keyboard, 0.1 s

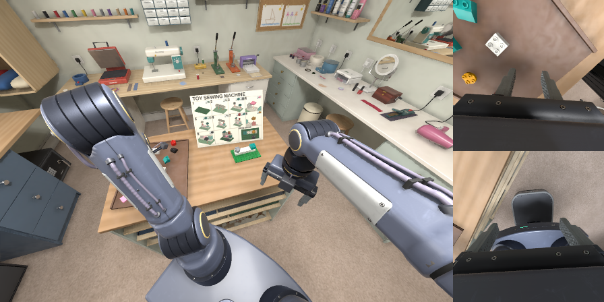R 169 429 213, 0 100 0, 82 0 -57, 110. L -320 611 376, 1 100 0, 70 0 -71, 45. Base. Camera 691, 0 75 66, 100 0 0

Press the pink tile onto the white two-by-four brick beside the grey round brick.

L> a21 f1 s10 q1
